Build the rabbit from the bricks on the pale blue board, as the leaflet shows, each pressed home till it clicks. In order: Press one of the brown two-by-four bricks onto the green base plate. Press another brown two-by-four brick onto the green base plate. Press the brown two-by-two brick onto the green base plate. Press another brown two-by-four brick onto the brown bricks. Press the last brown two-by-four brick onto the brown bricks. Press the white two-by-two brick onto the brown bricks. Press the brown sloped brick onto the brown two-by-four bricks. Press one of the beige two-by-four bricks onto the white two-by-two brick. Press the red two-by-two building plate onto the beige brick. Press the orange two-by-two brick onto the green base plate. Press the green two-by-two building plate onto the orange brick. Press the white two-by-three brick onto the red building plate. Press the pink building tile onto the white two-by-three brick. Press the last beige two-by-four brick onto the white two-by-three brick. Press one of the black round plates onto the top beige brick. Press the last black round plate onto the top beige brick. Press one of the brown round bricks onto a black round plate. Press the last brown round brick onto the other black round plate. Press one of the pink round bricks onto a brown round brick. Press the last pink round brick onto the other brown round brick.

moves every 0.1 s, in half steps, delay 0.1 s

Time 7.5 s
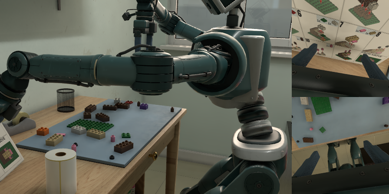C514 R500536570501600500534500594110e529507634 L399576444445583506510499600110e502527418

L520542501498500480500
L513528500498500486500
L507514501
hold
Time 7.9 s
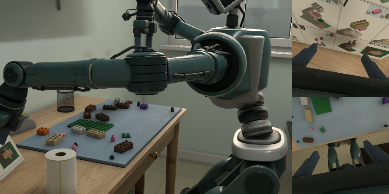C514 R500535570501600500534500594110e529507634 L403585444458591505510499600110e499528420

L500500500
hold
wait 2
R493514505500504500460e508496506 L517486511499502492474
R486530512500510500460e514492511 L535472520498504483500
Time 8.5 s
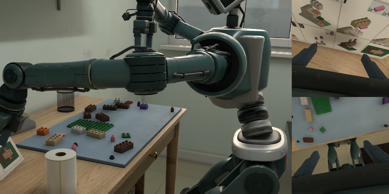C514 R500535570501600500534500594110e529507634 L404586444459591505510499600110e499528420

R480546522500514500460e519490518 L554456532496506476500
R475556526500518500460e516500518 L567448541494508469500
R470562528500520500460e508518516 L572446547494508465500e489474511
R468564528500520500500 L570450547494508465500e485472516
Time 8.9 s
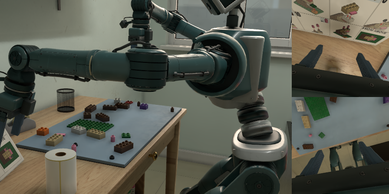C514 R495545574501600500543500590083e532506638 L414578451474597503514500599084e499526420

R470562528500520500500 L570458547495508468500e486476514
R473564525500520500500 L573468553495510471500
R471562523500518500500 L575480560496508482500
R470560525499518502500 L576492565499506494500
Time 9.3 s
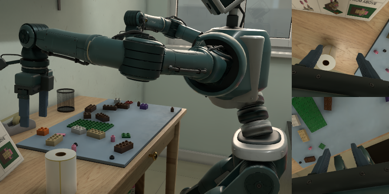C514 R489558579501600500556499583052e532513640 L430569461497600501520500598084e497521423

R470560528500520503500 L576504565501506498500
R472560529502520501500 L576510568501506498500
R472562526500520500500 L575514570500506497500
R472564526500520500500 L576514568501506498500
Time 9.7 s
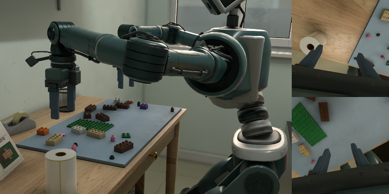C514 R483572585501600500568500574052e532520642 L446569475499600500525500597084e499522421

R470564528500518500500e498542503 L576514568501506498500e494490508
R470562528500518500500 L575516567501504498500
R478548521502516501500 L575516567501504498500
R484532513502510501500 L576516568501506498500
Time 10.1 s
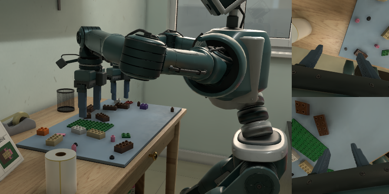C514 R476585591501600499578499563052e531528643 L462572490500600500529500596084e497520423

R492516507 L578516566501506498500
L574516564501506498500
L559514551e471480536
L540510537501502498500
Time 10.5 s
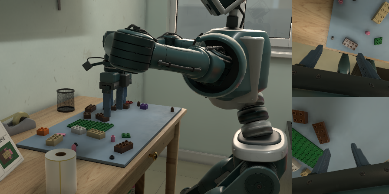C514 R474590593501600500580499560052e530530642 L478575504500600500533500595084e491518430

L521504519
L508502506500502500500
hold
hold
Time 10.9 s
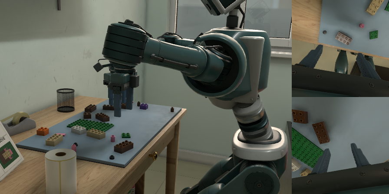C514 R474590593501600500580499560052e530530642 L483576509500600500534500594084e488515434

hold
B508503500
B521508500
B530511500
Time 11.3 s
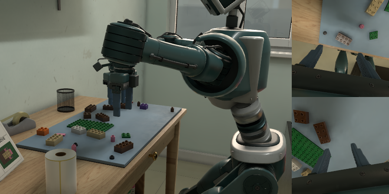C514 R473589593500600500580500560052e529530642 L482576509500600500534500594084e487515434

B528509499
B515505499
hold
hold
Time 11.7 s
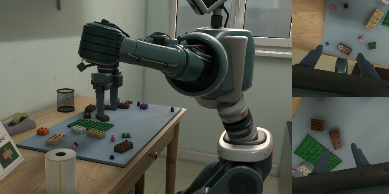C514 R462590594501600500580499560052e518530643 L471577509500600500534500594084e475515435

hold
hold
hold
hold
R496508499
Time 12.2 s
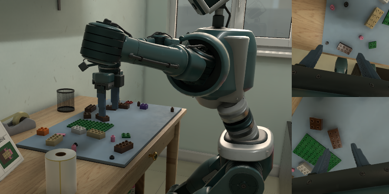C514 R463590593501600500580499560052e519530643 L472576509500600500534500594084e476515434

R492518501
R488528499
R486534499
R484536500
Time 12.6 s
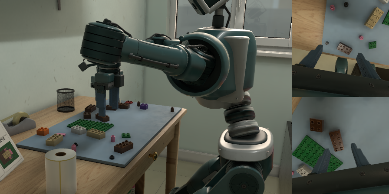C514 R461594593501600500580499560052e518532641 L472576509500600500534500594084e476515434

R487538500499498502500
R490538500
R496538499
R498530499
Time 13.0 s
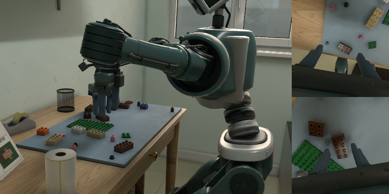C514 R458602593500600499580500560052e516536640 L472576509500600500534500594084e476515434

R500520500
R500510500
hold
hold
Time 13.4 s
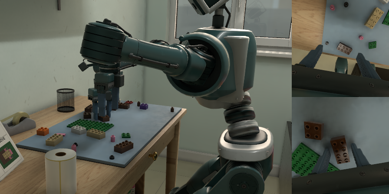C514 R458606593500600499580500560052e516538639 L472576509500600500534500594084e476515434

hold
R500500500500500500460
R500500500500500500460
R500500500500500500460
R500500500500500500460
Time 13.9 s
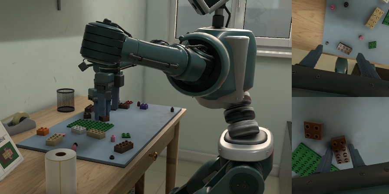C514 R458606593500600499580500560040e516538639 L472576509500600500534500594084e476515434

hold
hold
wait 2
R500482500
R498464499
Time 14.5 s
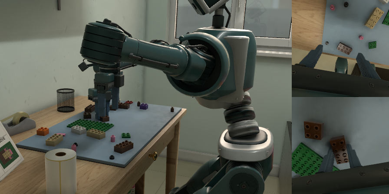C514 R458606593500600499580500560031e516538639 L472576509500600500534500594084e476515434

R493458492500492500500
R486464482501482498500
R478478473500474500500
R472492470500470500500
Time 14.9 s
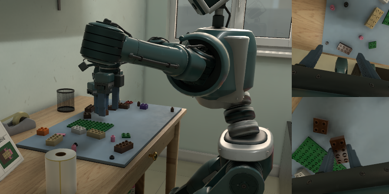C514 R457599591501600500576500565031e515535638 L472576509500600500534500594084e476515434

R470502466500468500500
R467502464500468500500
R469502465500468500500
R470500466500466500500
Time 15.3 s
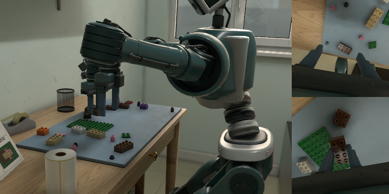C514 R450598584501600500559500581031e509535630 L472576509500600500534500594084e476515434

R470502466499468502500
R472508470499472502500
R482520484502482501500
R494528495
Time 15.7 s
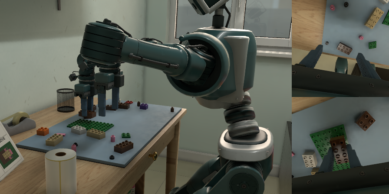C514 R444598577501600499538500592031e505536621 L472576509500600500534500594084e476515434

R498520499
R500508500
hold
hold
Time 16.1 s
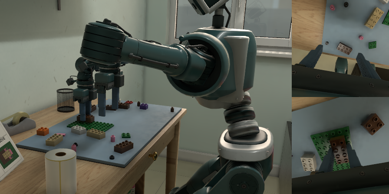C514 R443602576501600500535499594031e504538619 L472576509500600500534500594084e476515434

R500502500
R500504500497500500500
R500504500
R500504500
hold
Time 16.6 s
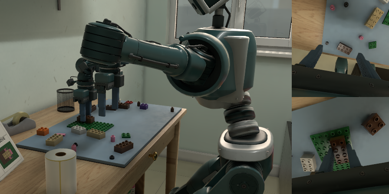C514 R443603576501600499536501593031e504538620 L472576509500600500534500594084e476515434

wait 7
R500502500
R498504499
R498506499
R500506500
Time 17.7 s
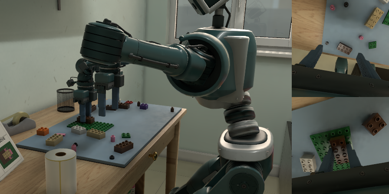C514 R443604576500600499535501593031e504539620 L472576509500600500534500594084e476515434

R502510501
R502512501
R502514501
R503518500
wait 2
R502520501
R502522501
R502526501
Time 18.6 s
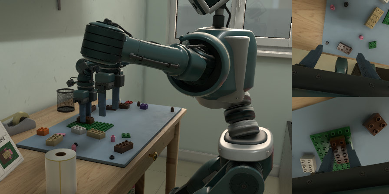C514 R443604576500600499535501593031e504539620 L472576509500600500534500594084e476515434

R503528500
R503524500
R503524500
R503526500
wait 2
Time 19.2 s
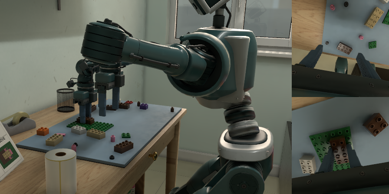C514 R443605576500600499535501593031e504539619 L472576509500600500534500594084e476515434

R503528500
R502532501
R503534500
hold
R503536500
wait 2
R503526500
R503518500
R503510500
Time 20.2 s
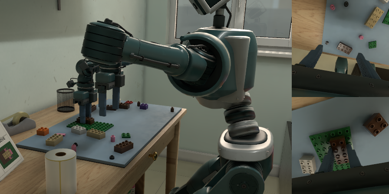C514 R443605576500600499536501593031e504540619 L472576509500600500534500594084e476515434

R502504501
R500500500
R500496500
hold
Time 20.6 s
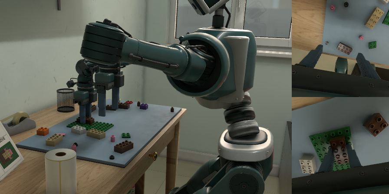C514 R443605576500600499535501594031e504539620 L472576509500600500534500594084e476515434

R500496500
hold
hold
R502502501
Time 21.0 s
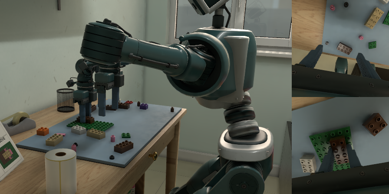C514 R443604576501600499535501593031e504539619 L472576509500600500534500594084e476515434

R502506501500500500515
hold
hold
hold
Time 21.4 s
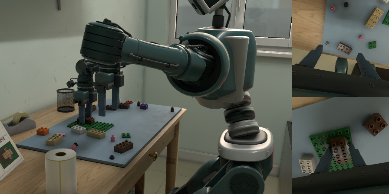C514 R443605576500600499536501593046e504539620 L472576509500600500534500594084e476515434

hold
hold
R500480500
R502458501500500500536
R509450515500510500500
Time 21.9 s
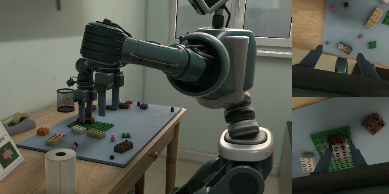C514 R444602576501600499536501593046e504539620 L472576509500600500534500594084e476515434

R516458531500520500500
R521474545500528500500
R526490551500532500500
R529500554501534498500
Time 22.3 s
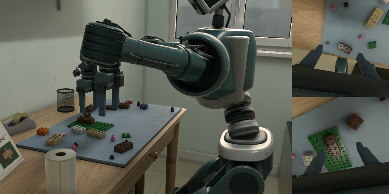C514 R447594583500600499550501587081e507534627 L472576509500600500534500594084e476515434

R529502556501536498500
R528502555498536499500
R528502555498536499500
R526502554500534500500
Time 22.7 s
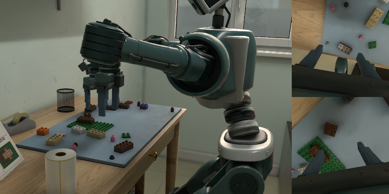C514 R452595594500600499569501573082e514533637 L472576509500600500534500594084e476515434

R526500554500534500500
R528498555500536500500
R529500556501536498500e538490535
R527502557501534498500
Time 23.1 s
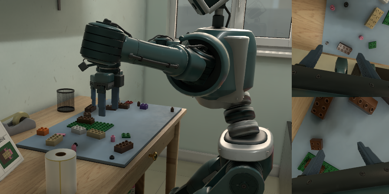C514 R459595607500600499587501549082e522533646 L472576509500600500534500594084e476515434

R527504557500534500500
R528504555500536500500
R526502554500536500500
R527500552500534500500
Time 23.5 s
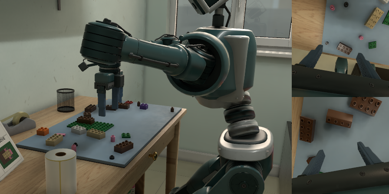C514 R465595619500600499597501525082e531532653 L472576509500600500534500594084e476515434

R527500552500534500500
R528500555501534498500
R527500557500536497500
R527500557500536500500
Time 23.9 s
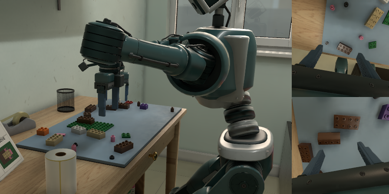C514 R471595631500600499600500499082e539532658 L472576509500600500534500594084e476515434

R526506554500534500500
R522524546500528500500
R517544536500522500500
R509550520
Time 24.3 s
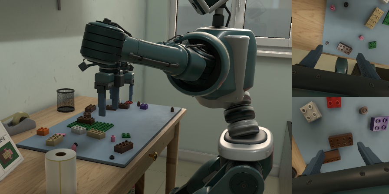C514 R476598642499600499597500475082e547533661 L472576509500600500534500594084e476515434

R502544507
R500526500500500500500
hold
R498500499
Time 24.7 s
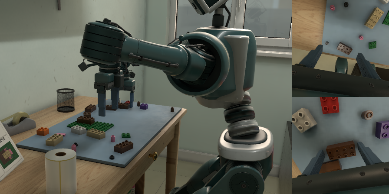C514 R477606643500600499596500472082e548537662 L472576509500600500534500594084e476515434

hold
R500500500500500500460
R500500500500500500460
R500500500500500500460
R500500500500500500460
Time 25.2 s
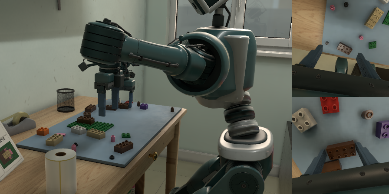C514 R477606643500600499596500472069e548537662 L472576509500600500534500594084e476515434

R500500500500500500490
R500500500500500500490
R500500500500500500490
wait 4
R500480500
R498458496
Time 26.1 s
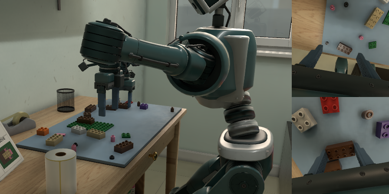C514 R476606643500600499596500472063e548537662 L472576509500600500534500594084e476515434

R489448476e485474496
R477454451500502500500
R468470431
R462488422501502498500
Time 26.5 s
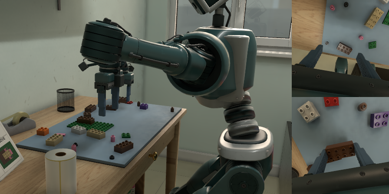C514 R474597638499600499596500472063e545533661 L472576509500600500534500594084e476515434

R459498419500502500500
R461502421500502500500
R461502421500502500500
R461500421499504502500
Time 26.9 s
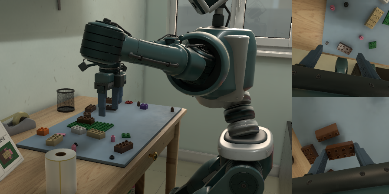C514 R466595621500600499596500470063e533533654 L472576509500600500534500594084e476515434

R461500421
R462502419500502500500
R460502418500502500500e443496443 Le502500501
R459500419
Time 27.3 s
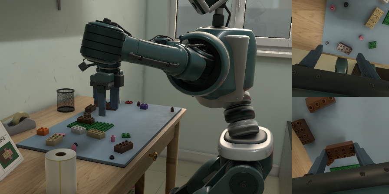C514 R458595604500600499595500468063e521534644 L472576509500600500534500594084e476515434

R462500422500502500500
R462500422
R461502421500504503500
R460502418
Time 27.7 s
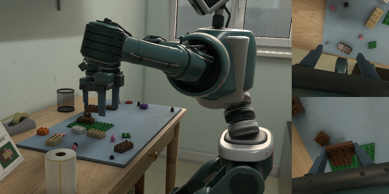C514 R449596587501600499594499467063e509534630 L472576509500600500534500594084e476515434

R462508422
R465518431500502500500
R479530458
R494534485
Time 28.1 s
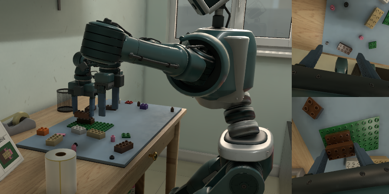C514 R441598570500600499594500465063e502536614 L472576509500600500534500594084e476515434

R497524500
hold
R500500500
hold
